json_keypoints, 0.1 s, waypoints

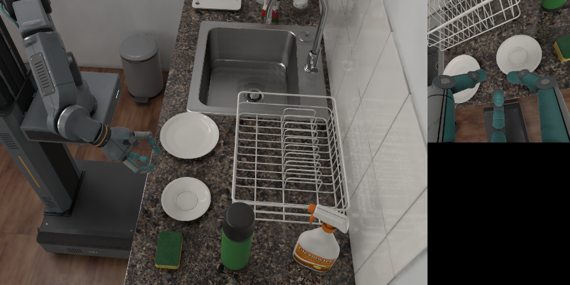R 415 -318 156, 68 11 -73, -52 -63 -58, 36, tips 0 -30 145, 21 12 144, -20 12 144. Camera 643 -945 1083, -5 60 -80, 100 8 0
{"arm": {"points": [334.3, -331.4, 243.2, 430.0, -300.6, 172.1, 400.9, -335.5, 139.7], "thumb": [0.0, -30.4, 144.7], "index": [20.6, 11.8, 143.6], "middle": [-20.4, 11.7, 143.6]}}

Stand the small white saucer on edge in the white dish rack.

{"arm": {"points": [347.9, -339.1, 227.5, 447.1, -317.8, 155.5, 402.8, -346.3, 116.0], "thumb": [0.0, -36.1, 146.7], "index": [30.7, 17.6, 147.0], "middle": [-30.8, 18.1, 147.0]}}
